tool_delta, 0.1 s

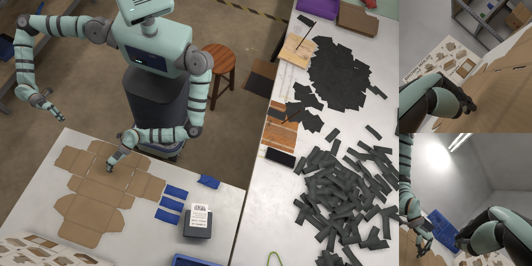R -519 1061 528, 61 62 -49, 48 -79 -39, 0, tips 12 35 104, 18 42 105, 4 41 105. L -316 1222 344, -29 85 -43, 49 52 70, 0, tips 12 -47 100, 17 -36 103, 4 -41 104. Base. Camera 1992, 9 91 41, 100 -10 0

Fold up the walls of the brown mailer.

R500500500t501506498i499495498m500499499 L500502503t503489495i499507496m500506497
